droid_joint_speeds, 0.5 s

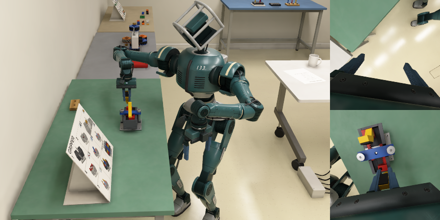R joints 82 82 -73 135 -85 96 13, 311 -302 148, 2 2 -100, 65 -76 0, 18. L joints 84 45 -68 73 -99 106 -80, 550 325 174, 0 0 -100, -96 28 0, 110. Torso joints 364. Base. Camera 1655 977 1046, -71 -53 -46, -60 80 1

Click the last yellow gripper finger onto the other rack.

[-0.05, -0.09, -0.04, 0.07, -0.07, -0.04, 0.16, 0.93, 0.00, 0.00, 0.00, 0.00, 0.00, 0.00, 0.00, 0.00, 0.000, 0.000, 0.000, 0.000]
